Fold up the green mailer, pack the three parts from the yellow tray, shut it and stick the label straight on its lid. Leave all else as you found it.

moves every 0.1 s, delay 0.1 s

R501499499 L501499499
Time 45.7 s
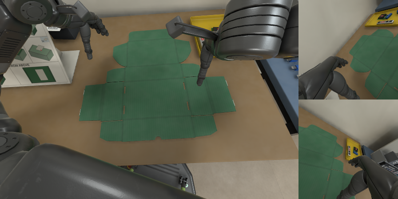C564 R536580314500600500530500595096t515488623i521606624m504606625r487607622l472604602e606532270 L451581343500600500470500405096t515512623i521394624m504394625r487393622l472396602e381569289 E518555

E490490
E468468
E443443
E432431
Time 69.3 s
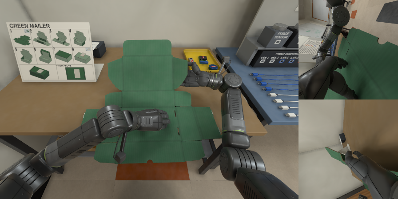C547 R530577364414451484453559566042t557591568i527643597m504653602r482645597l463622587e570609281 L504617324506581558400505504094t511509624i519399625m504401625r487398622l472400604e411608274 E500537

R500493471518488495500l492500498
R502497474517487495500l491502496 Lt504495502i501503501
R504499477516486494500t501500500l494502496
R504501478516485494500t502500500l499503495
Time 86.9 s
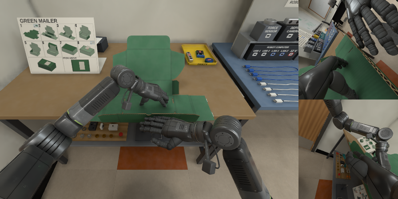C547 R515618307477597510412475540042t554591568i527643597m505653602r482646596l461620589e584627244 L505618351503596527400502503095t513509624i520398625m504399625r487398622l472400604e426594292 E500537

R504499531493501485500t503500500l494502496 Lt509491502
R503501525495501489500t502500500l494502496 Lt510491502
R502502514497500494500t499499500l494502496 Li502507501
hold
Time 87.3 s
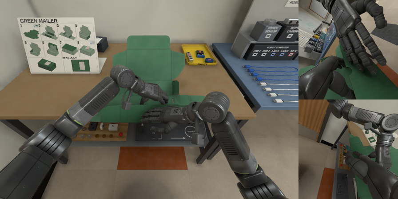C547 R517618317495600503409494541042t556591568i527643597m505653602r482645597l460622587e582620262 L505617351503596527400503503094t514508624i520400626m504399625r487398622l472400604e426594292 E500537

Rl496503496 Lt510491502
Rl498503495
Rt501500500l500503495 Li501506502
Rt502501500l502504495 Lt510490502
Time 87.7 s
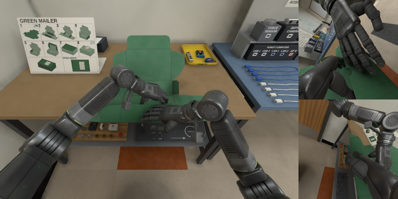C547 R517618317495600503409495541043t554591568i527643597m505653602r482645597l458624583e582619264 L505617351503596527400503503094t514509624i521400625m504399625r487398622l472400604e426594292 E500537

Rl504500499
Rt499500500r498500501l505497504 Lt511490502i501505501
Rr497499501l504494507
Rr495499501l501497505
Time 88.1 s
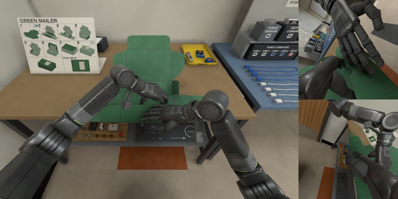C547 R518618317495600503409494541042t556591568i527643597m505653602r484645597l462625581e582619264 L505617351503596527400503503094t514508624i521400626m504399625r487398622l472400604e426594292 E500537

R498501496500502502500r493498501l499499502 Lt511493502i502501501m500496500r500496500l500497498
R494501481503505509500t501500500r492498501l496500500 L499508497499499499500t511495502i502499500m500495500r500495500l500496498
R495502467507507516500t502501500r492498500l496500500e505526445 Lt511496502i502498500
R507507459509504520500r495500500l497500499e515526421 L499508497t511497501i501496499
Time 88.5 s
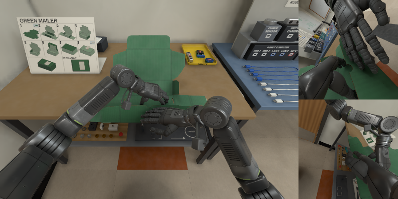C547 R516618313487599507412485544042t555591568i527643597m505653602r479644598l462623585e583621259 L505617351503596527400503503095t514508624i521400626m504395626r487394622l472398604e426594292 E500537

R522510462509502519500t499500500r502501499l497500500 Lt512499501i501496499
R537508471505502511500r506502500l498500499 Lt512500501i501496499
R546503481500503501500r506501500l501500500 L499501498t512500500i500497499
R550498491494504492500l502501499 L498480498t512500500i500497499
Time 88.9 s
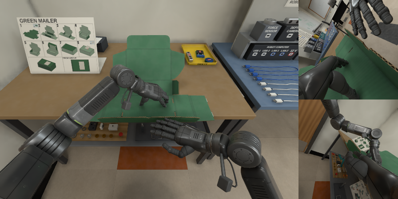C547 R525620300468593518419463545042t554591568i527643597m505653602r480645597l458623585e591627229 L505617351503596527400502503096t515509624i522396625m504394626r487393622l472396602e425594292 E500537

R552495496491504487500t501500500r501501499l502504495e534479504 L498458498t510500500i500497499
R552491499491504485500t502500500r500503496l501504495e532476511 L499441498500499499500t498502500i499499500
R552492499490504485500r500503496e532474511 L498444495498495500500t491503499
R552492499490505485500t500500499e531472510 L495459489495486501500t490503499
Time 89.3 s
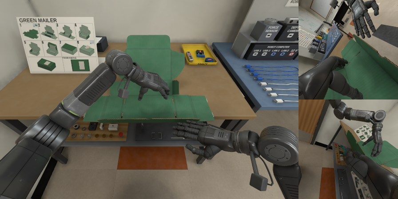C547 R546618298485598509417482553042t556591568i527643597m505653602r482646597l461624584e604619227 L504601350503596526400503502096t524510624i522394624m504394626r487393622l472396602e426588295 E500537

R546493499491504486500e526475508 L490475485492477502500
R526494499495502491500e515485505 L488486483490472503500
R509497499e506494503 L487491482490470503500
Rt500500501 L487495482489470503500
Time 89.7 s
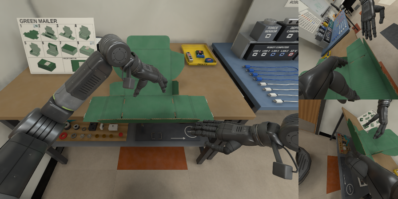C547 R562616297500600500418500558042t555591567i527643597m505653602r482646597l461624584e614610230 L500591344493599515405498470096t515512623i521394624m504394626r487393622l472396602e424582297 E500537

Rt501500501 L487494482489470503500
L488494483490471503500
Rt499500500 L488494482490471503500e500491503
L488494482489471503500e493481504
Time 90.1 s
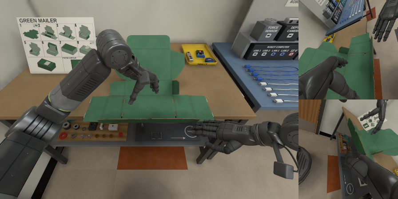C547 R562615297500600500418500558042t556591568i527643597m505653602r482646597l461625584e615609230 L495589336487599496425487435096t515512623i521394624m504394626r487393622l472396602e423580297 E500537

L487494482489471504500e487470505
L486494483489470504500e484464504
Rt501500500 L487500485490472503500e484467501
Rt502500500 L489518491492479502500e484481498
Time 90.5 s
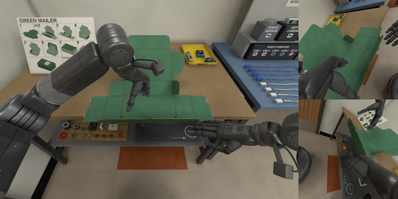C547 R562616297500600500418500558042t554591568i527643597m505653602r482646597l461625584e615609230 L491587329487597478454475415096t515512623i521394624m504394626r487393622l472396602e418570299 E500537

L493538497495486501500e488503495
Rt499500500 L496551503497493500500
L499551506
L499543505
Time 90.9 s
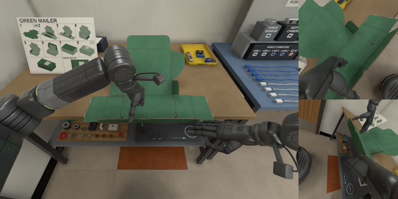C547 R562616297500600500418500558042t555591568i527643597m505653602r482646597l461625584e615609230 L488603328492594467475466409096t515512623i521394624m504394626r487393622l472396602e414569297 E500537

L500529503
R499499499t501500500 L500514502
Rt502500500 L499506500
R499500500 Lt500496501m500497500
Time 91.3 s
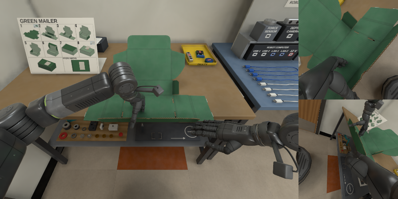C547 R562616297500600500418500558042t555591568i527643597m505653602r482646597l461625583e615610230 L488612330492595469475468409096t515516622i521394624m504396625r487393622l472396602e413575296 E500537

Rt499500500 Lt500495502
Rt499500500 Lt500494502m500496500
Lm500495500
Lt500494502
R499500501t501500500 Lt500493502m500494500
Rt502500500
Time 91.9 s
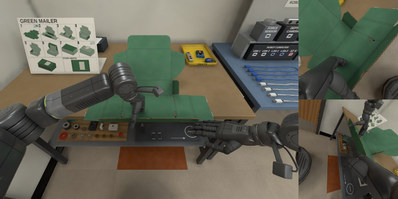C547 R562616297500600500418500558042t555591568i527643597m505653602r482646596l461625583e615610230 L488612330492595469475468409096t515515622i521394624m504396625r487393622l472396602e413575296 E500537

Lt500493502m501493500
R499499501t499500500
hold
Lm500492499
